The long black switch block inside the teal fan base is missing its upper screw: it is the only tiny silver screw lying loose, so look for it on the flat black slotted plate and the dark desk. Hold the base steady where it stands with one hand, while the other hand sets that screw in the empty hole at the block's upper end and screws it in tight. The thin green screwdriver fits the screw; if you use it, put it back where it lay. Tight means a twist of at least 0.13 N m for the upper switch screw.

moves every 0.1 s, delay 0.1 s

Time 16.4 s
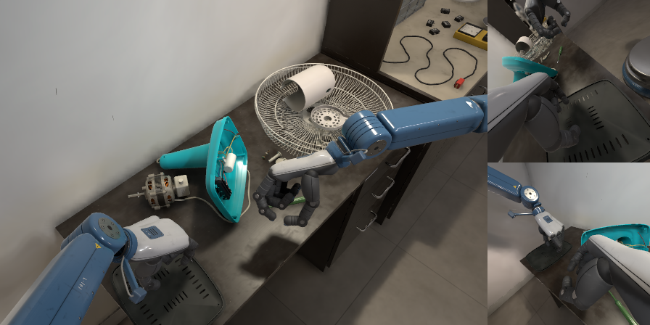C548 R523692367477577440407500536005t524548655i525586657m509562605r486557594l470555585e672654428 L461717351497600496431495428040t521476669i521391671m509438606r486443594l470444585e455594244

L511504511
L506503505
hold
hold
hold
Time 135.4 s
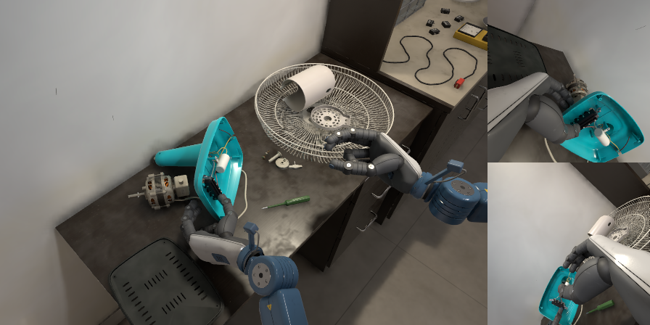C548 R556669403400500497497500600041t521535677i534597678m509598678r486557594l470556584e726681374 L480710392487518598593467518052t521470676i534397678m509397678r486443593l470445585e545712234

Rt500502499i500496499m500498499r500500499
Rt500499500i500499500m500499500r500499500
Rt501500500
Rt500505500i499498500m500497500r500500499l500500499 L501500499
Rt501512498i499494499m500494498r500500496l501500496 L501499499l500499500
Rt500499500i500501500m500501500r500501500l500500501 L502499499
Rt500497501m500502501l500500502 L503499499
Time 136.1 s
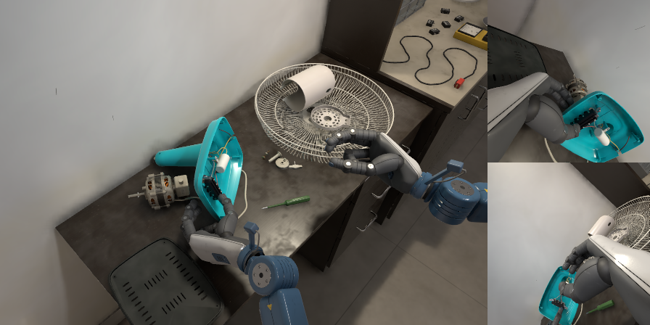C548 R556669403400500497497500600029t522542675i533592677m509593677r486557591l470556582e726681374 L480709392488518598593467518052t521470676i534397678m509397678r486443594l470444585e545712234

hold
Rr500500501 L502499499
L502499499
L502498498
L501498494
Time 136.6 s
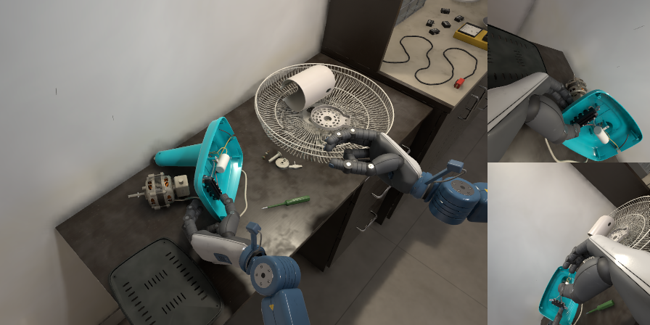C548 R556669403400500497497500600038t521537677i534596678m509596678r486557594l469556585e727681374 L482709392488518598593467518052t521470676i534397678m509397678r486443593l470444585e546712234

L501497488l500500499
L502495481e498499483
L503494475e497499477
L503494469e499498471
L506493472500503501500e494496470
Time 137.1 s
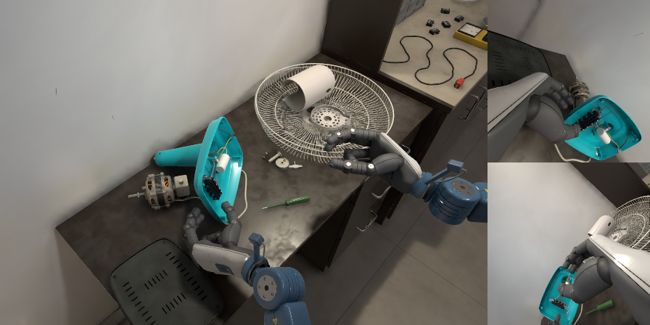C548 R556669403400500497497500600038t521537677i534596678m509596678r486557594l469556585e727681374 L483708384488518598593467518052t521470676i534397678m509397678r486443593l470444584e546712226

L512489485497508505500e479492475
L518487497493513508500
L521486502492515509500
L521486502492516509500
L521485502493516509500
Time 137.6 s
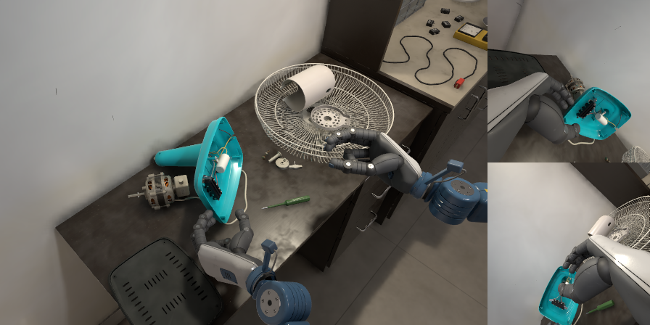C548 R556669403400500497497500600038t522537677i534596678m509596678r486557594l469556585e727681374 L492703379502527596598479504052t521470676i534397678m509397678r486443593l470444584e535708214

L522485502492516509500e452477494
L522485503492516509500
L518488502493514508500
L510493501497509504500
L503497500499504501500
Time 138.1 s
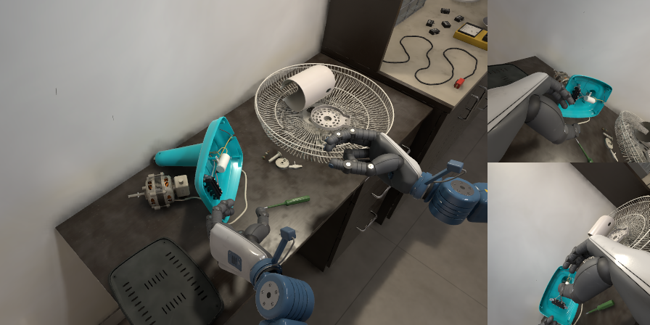C548 R556669403400500497497500600038t522537677i534596678m509596678r486557594l469556585e727681374 L503697380521541589598492481052t521470676i534397678m509397678r486443593l470444584e514698212

hold
hold
hold
hold
hold
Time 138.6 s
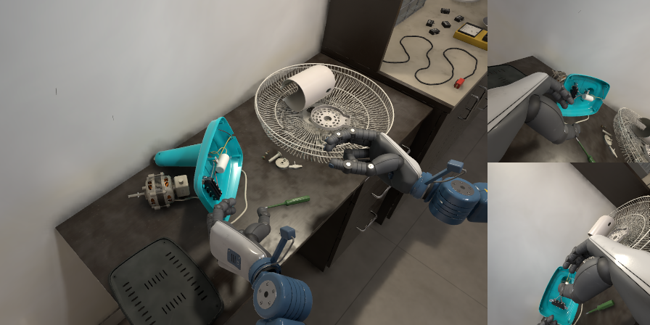C548 R556669403400500497497500600038t522537677i534596678m509596678r486557594l469556585e727681374 L504697380522542588597492479052t521470676i534397678m509397678r486443593l470444584e512696211

R500499498
hold
hold
L501498499
Lt500503501i499495502m500503498
Lt500515502i497482503m499521486
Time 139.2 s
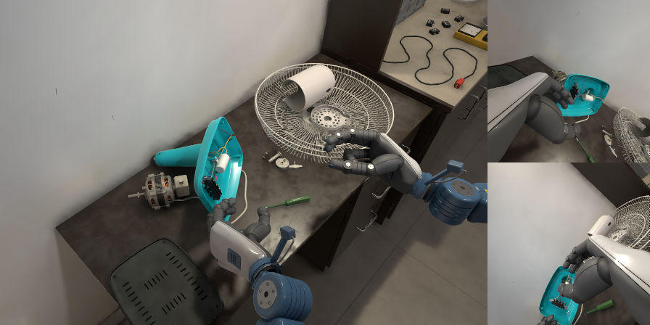C548 R556669402400500497497500600038t522537677i534596678m509596678r486557594l469556585e726681374 L504697380522542588597492479052t521470677i534397678m509397678r486443593l470444584e512696211

Lt501527502i495472502m498536463
Lt500538498i490464497m499533446
Lt501529497i492477497m500520450
Lt500519497i494485496m500506468
Li497495498m501503489
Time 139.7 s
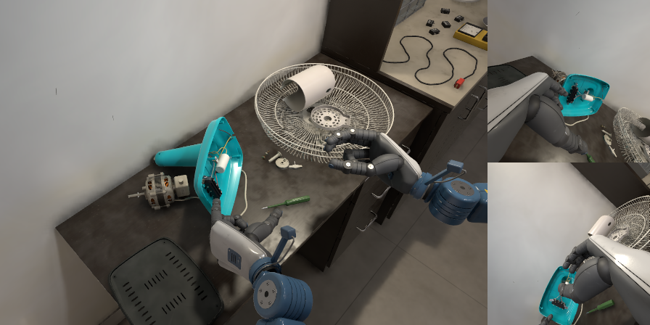C548 R556669402400500497497500600038t522537677i534596678m509596678r486557594l469556585e726681374 L504697380522542588597492479094t522512676i523355678m508438613r486443593l470444584e512696212

Lm501500493
hold
hold
L505501504497506504500t500492502i500503501
L510502508494511507500t500489502i500506501m500500499
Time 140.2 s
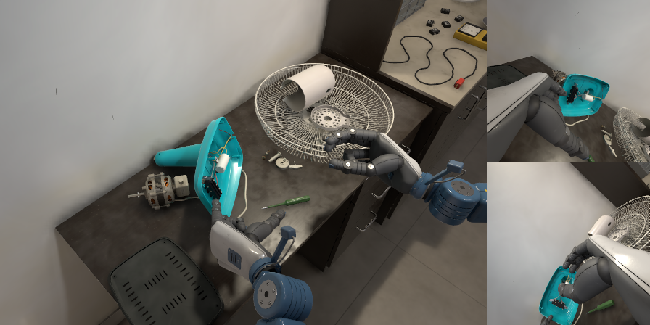C548 R556669402400500497497500600038t522537677i534596678m509596678r486557594l469556585e726681374 L504697380523542588597493478098t521515675i521354677m509438606r486443593l470444584e512696212

L511501509493514508500t500487501i500509501
L512502508492514509500t500488500i500510500e464475513
L512502509492514509500t500490500i500510500
L512501509492515508500t500490500i500510500
L512501509493515508500t500490500i500510500
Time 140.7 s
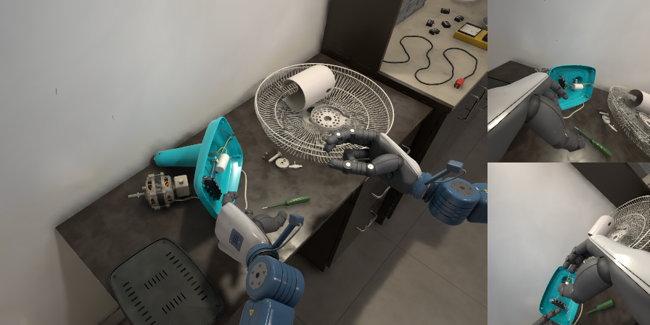C548 R556669402400500497497500600038t522537677i534596678m509596678r486557594l469556585e726681374 L511700386535558574589503455071t522497677i521370678m509438605r486443593l470444584e497686217

L512501509493515509500t500490500i500510500
L513502509492514509500t500490500i500510500
L513502510492514508500t500491499i500510498
L514504511492515508500t500491495i500510492e477474529
L514505512492515508500t500491489i500510486e479474531
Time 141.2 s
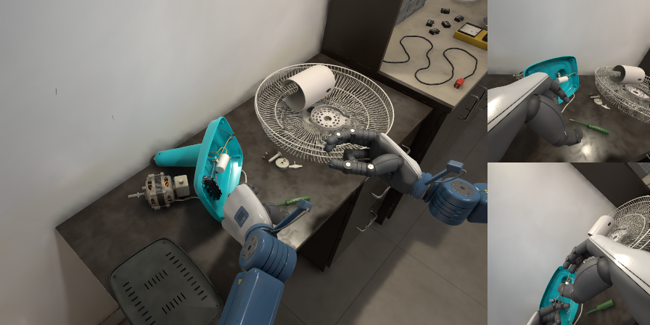C548 R556669402400500497497500600038t522537677i534596678m509596678r486557594l469556585e726681374 L519703391543574552572508431045t522480675i522389676m509438605r486443593l470444584e481672231

L514506513492514509500t501491483i502509482e483477533
L515507514493514509500t500495488i502509486e487479535
L515509516493514508500t501497492i502509492
L516511517492514508500t501496494i500504498
L517512517492514509500t501495495i500503500
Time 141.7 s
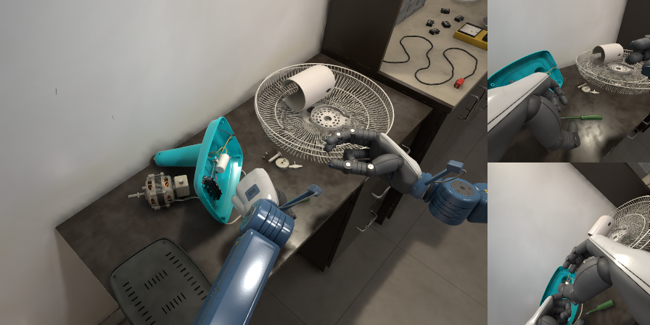C548 R556669402400500497497500600038t522537677i534596678m509596678r486557594l469556585e727681374 L527709398541586529550506414027t523469658i524403656m509438605r486443593l470444584e475662250

L517513517493514509500i500502500
L517513517493514508500t500497499
L516512516493513508500i500502500
L509506509t501496500e502488526
L503501502499502502500t500498499i500502499e500494509
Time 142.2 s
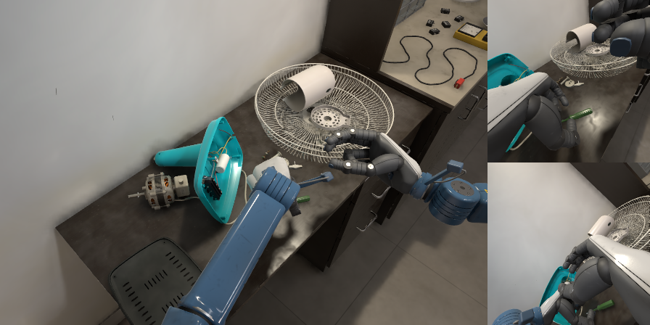C548 R556669403400500497497500600038t522537677i534596678m509596678r486557594l469556585e727681374 L535716406533594509529499404021t523464655i524405657m509438605r486443593l470444584e475654269

Lt501495499i501505498m500500497r500499498l501500498
Lt500498500i500501500m500500501r500500501l501500500
R500499499 Lt500499500i500502500m500500501r500500501
Lt500501501i499498501
L500506499i500499500
